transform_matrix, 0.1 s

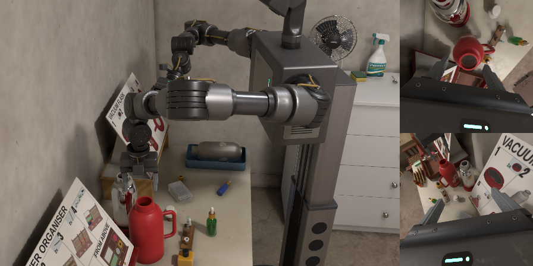R 468 -154 1220, 44 66 -61, 84 -55 1, 110. L 555 188 1120, 0 -1 -100, -100 9 0, 80. Base. Camera 525 1297 1955, -12 -86 -50, -99 13 1
right matrix: 0.331 0.837 0.436 0.468 0.515 -0.547 0.660 -0.154 0.791 0.006 -0.612 1.220; gripper: 0.110
left matrix: -0.090 -0.996 0.002 0.555 -0.996 0.090 -0.006 0.188 0.006 -0.003 -1.000 1.120; gripper: 0.080
base: 0.000 0.000 0.000

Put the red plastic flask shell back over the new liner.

right matrix: 0.331 0.837 0.436 0.468 0.514 -0.548 0.660 -0.154 0.791 0.006 -0.612 1.220
left matrix: -0.090 -0.996 -0.001 0.548 -0.996 0.090 -0.004 0.202 0.004 0.001 -1.000 1.103
